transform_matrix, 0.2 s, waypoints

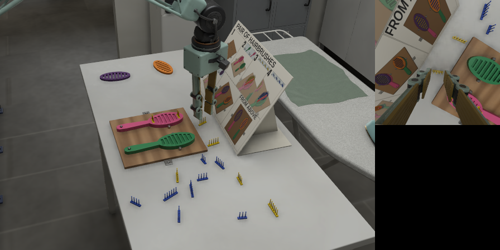R 1021 81 941, 0 0 -100, -92 -38 0, 37. Base. Camera 577 -1039 1779, 26 76 -60, 95 -32 1
matrix: 0.383 -0.924 0.001 1.021 -0.924 -0.383 0.004 0.081 -0.004 -0.003 -1.000 0.941; gripper: 0.037
base: 0.000 0.000 0.000

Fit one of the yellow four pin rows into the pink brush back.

matrix: 0.384 -0.923 0.001 1.020 -0.923 -0.384 0.004 0.081 -0.004 -0.002 -1.000 0.928
